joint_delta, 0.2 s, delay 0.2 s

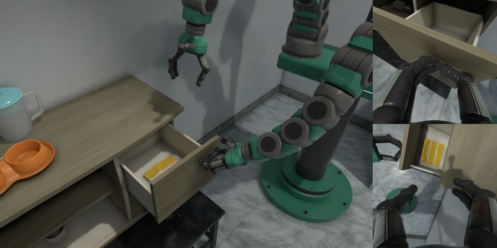R joints -2 13 8 16 -16 22 68, 724 -313 964, 18 -6 -98, 32 -94 12, 70, tips 0 -44 146, 12 43 147, -12 43 146. L joints -10 24 -2 18 97 14 -43, 800 -157 733, 36 -75 -56, -90 -43 -1, 0, tips 0 6 143, 12 -2 145, -12 -3 146. Camera 1279 232 1407, -55 -55 -64, -70 72 -2

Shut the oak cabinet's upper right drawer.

R505497502500497504494499t500501500i500500500m500500500 L451508486484522483551500t500491495i500508496m500509495
